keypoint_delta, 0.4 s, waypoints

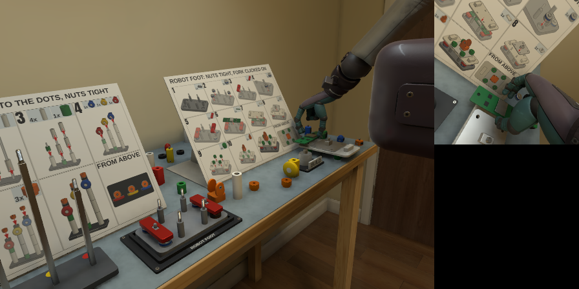R 282 269 897, -1 100 2, -69 -2 72, 46, tips 15 16 124, 24 77 125, 6 77 125, -10 40 64, -22 39 59. Base. Camera 329, -2 31 95, 100 6 0

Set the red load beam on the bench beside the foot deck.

R500491501497500502505501495t500505500i500495500m500496500r500500502l500500501 B500500500
